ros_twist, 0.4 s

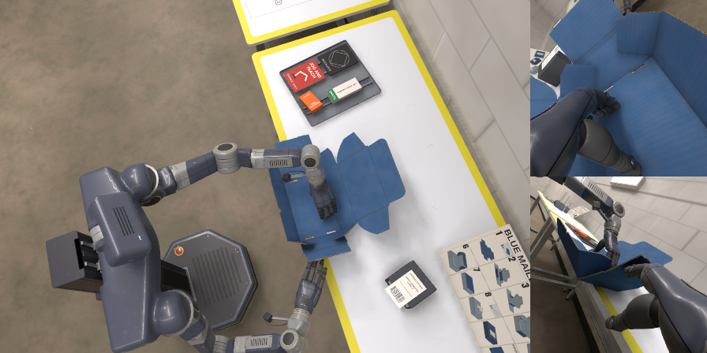R 489 -222 852, 37 48 -80, 49 63 61, 83, tips 12 26 128, 21 122 116, 6 125 122, -15 129 112, -33 115 95. L 623 23 818, 1 -1 -100, -1 100 -1, 88, tips 16 5 125, 22 -98 126, 4 -98 127, -13 -99 121, -32 -97 107. Base. Camera 446 -359 2353, 1 34 -94, 94 -32 -10

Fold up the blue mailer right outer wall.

right_twist: {linear: {x: 0.084, y: 0.107, z: 0.067}, angular: {x: -0.24, y: 0.15, z: 0.52}}
right_gripper: {position: 0.086}
right_thumb: {thumb_x: 0.000, thumb_y: 0.000, thumb_z: 0.000}
right_index: {index_x: 0.016, index_y: 0.016, index_z: -0.013}
right_middle: {middle_x: 0.000, middle_y: 0.000, middle_z: 0.000}
right_ring: {ring_x: 0.000, ring_y: 0.000, ring_z: 0.000}
right_little: {little_x: 0.000, little_y: 0.000, little_z: 0.000}
left_twist: {linear: {x: 0.000, y: -0.001, z: 0.000}, angular: {x: 0.00, y: 0.00, z: 0.00}}
left_gripper: {position: 0.086}
left_thumb: {thumb_x: -0.003, thumb_y: 0.000, thumb_z: -0.003}
left_index: {index_x: 0.000, index_y: 0.000, index_z: 0.000}
left_middle: {middle_x: -0.002, middle_y: -0.008, middle_z: -0.010}
left_ring: {ring_x: 0.000, ring_y: 0.000, ring_z: 0.000}
left_little: {little_x: 0.000, little_y: 0.000, little_z: 0.000}
cmd_vel: {linear: {x: 0.000, y: 0.000}, angular: {z: 0.000}}
